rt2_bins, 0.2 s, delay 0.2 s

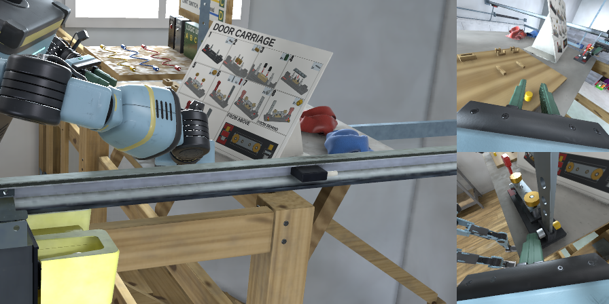R 505 -108 31, -15 78 -61, 98 19 0, 0. L 222 475 52, 89 -36 -29, -37 -93 0, 28. Base. Camera 674 -1553 555, -5 95 -31, 99 8 8

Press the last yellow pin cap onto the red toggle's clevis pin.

0 128 128 128 128 128 128 255 128 129 125 128 128 128 190 128 128 128
